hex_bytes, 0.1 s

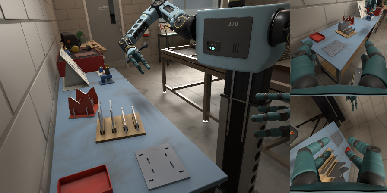R -30 229 900, 39 36 -84, -38 -77 -51, 39, tips 19 -28 131, 19 28 131, -19 28 131, -19 -28 131. L 260 243 411, -83 25 50, 52 2 86, 112, tips 19 66 131, 19 -66 131, -19 -66 131, -19 66 131. Base. Camera 477, -3 39 92, 100 8 0

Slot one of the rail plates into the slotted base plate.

81F7D784286A85B553A60800800800800800800800800800800800800800800800800800800000800800800800800800800800800800800800800800800
